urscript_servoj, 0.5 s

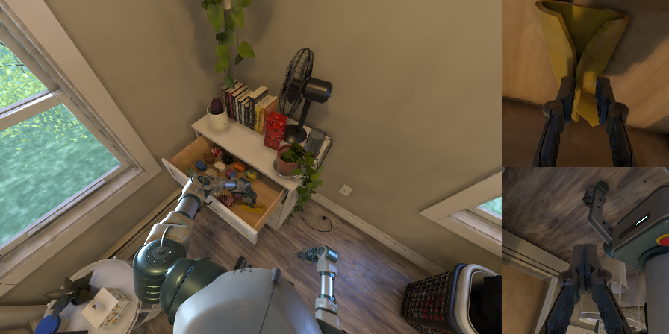R joints -1 3 -8 81 30 -80 59, 334 -112 581, -6 45 -89, -85 -50 -19, 0. L joints 59 27 -112 51 -73 36 -66, 504 221 593, 4 -25 -97, 99 14 0, 22. Torso joints 386. Base. Head 25 55. Camera 67 32 1679, 52 24 -82, 42 -91 0
servoj([-0.0101, 0.0570, -0.1383, 1.4161, 0.5272, -1.3965, 1.0382]) # right
rq_move(255) # right
servoj([1.0367, 0.4703, -1.9574, 0.8940, -1.2761, 0.6249, -1.1436]) # left
rq_move(196) # left
set_torso([0.386])
set_base([0.000, 0.000, 0.0000])
set_head([0.4350, 0.9599])

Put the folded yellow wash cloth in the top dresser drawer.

servoj([1.0101, 0.4250, -1.9094, 0.7771, -1.2293, 0.6679, -1.2298]) # left
rq_move(255) # left
